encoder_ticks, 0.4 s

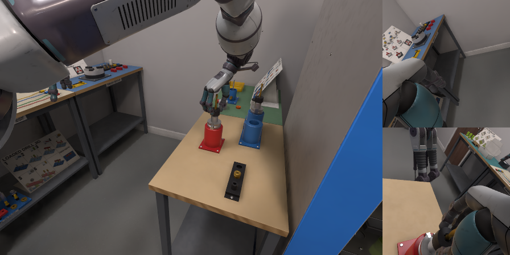R joints -11 122 -15 69 -13 85 35, 500 -739 188, -1 -1 -100, -27 96 -1, 30, tips 21 31 153, 34 83 154, 8 81 154. L joints 132 19 -101 122 64 -85 106, 590 -117 272, 0 0 -100, -100 0 0, 119, tips 21 13 152, 30 -130 154, 6 -130 154. Torso joints 459. Base. Camera -214 -481 538, 84 -18 -51, -19 -98 2
1918,3431,1873,2836,1895,3018,2448,30,21,31,153,34,83,154,8,81,154,3550,2267,893,3434,2777,1077,3250,119,21,13,152,30,-130,154,6,-130,154,459,0,0,2048

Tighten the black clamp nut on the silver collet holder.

2122,3435,1648,2977,2122,2715,2781,16,26,68,140,31,62,148,8,65,148,3549,2268,893,3434,2776,1078,3249,119,21,13,152,30,-130,154,6,-130,154,459,0,0,2048
